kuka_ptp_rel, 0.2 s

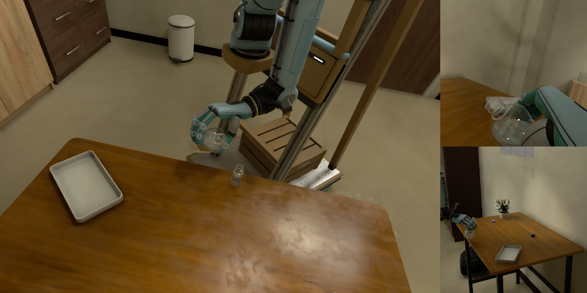R joints -64 36 1 142 71 -74 26, 603 249 110, 64 21 -74, 74 -45 51, 48, tips 17 14 124, 21 76 125, 3 78 125, -12 80 122, -28 76 109. Torso joints 524. Camera 880 635 576, -45 -55 -71, -83 55 10

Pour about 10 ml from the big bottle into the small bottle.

PTP_REL {A1 2.94, A2 -0.77, A3 -0.70, A4 0.07, A5 -5.25, A6 1.59, A7 4.81}
GRIP(33.6)
